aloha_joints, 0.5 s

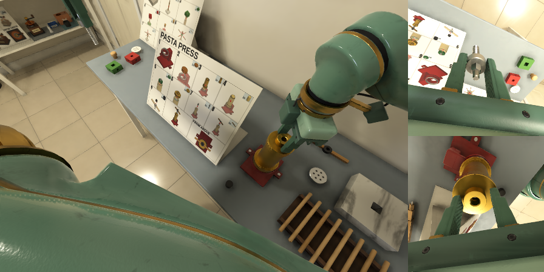R joints 89 26 -78 118 -137 126 117, 382 -69 217, 0 0 -100, -94 -33 0, 41. L joints 138 76 -112 89 151 -137 54, 422 507 348, 0 0 -100, 18 98 0, 27. Torso joints 329. Base. Camera 130 28 549, 46 21 -86, 42 -91 0
[2.403, 1.332, -1.952, 1.558, 2.636, -2.398, 0.948, 0.24, 1.558, 0.453, -1.366, 2.054, -2.386, 2.192, 2.046, 0.37, 0.329, 0.000, 0.000, 0.000]

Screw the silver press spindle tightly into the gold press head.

[2.404, 1.332, -1.952, 1.558, 2.637, -2.399, 0.950, 0.00, 1.701, 0.469, -1.517, 2.054, -2.196, 1.982, 1.092, 0.37, 0.329, 0.000, 0.000, 0.000]
